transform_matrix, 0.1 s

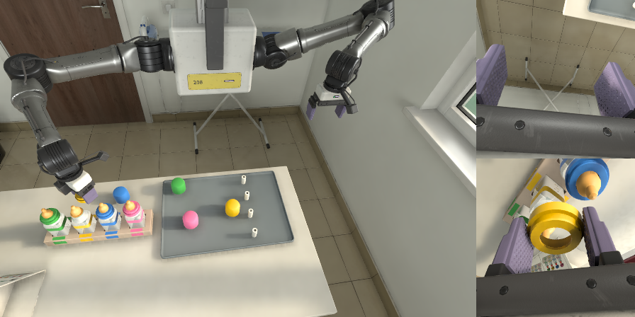R 480 -447 211, 0 1 -100, 64 77 1, 53. L 355 346 370, 0 0 -100, 0 -100 0, 94. Base. Camera 1008 -81 940, -64 14 -76, 15 99 5
right matrix: -0.770 0.638 0.000 0.480 0.638 0.770 0.007 -0.447 0.004 0.006 -1.000 0.211; gripper: 0.053
left matrix: 1.000 0.002 0.001 0.355 0.002 -1.000 -0.001 0.346 0.001 0.001 -1.000 0.370; gripper: 0.094
base: 0.000 0.000 0.000

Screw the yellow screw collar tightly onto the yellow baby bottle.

right matrix: -0.933 0.360 0.003 0.496 0.360 0.933 -0.002 -0.485 -0.003 -0.001 -1.000 0.205; gripper: 0.048
left matrix: 1.000 0.002 0.001 0.355 0.002 -1.000 0.000 0.346 0.001 0.000 -1.000 0.370
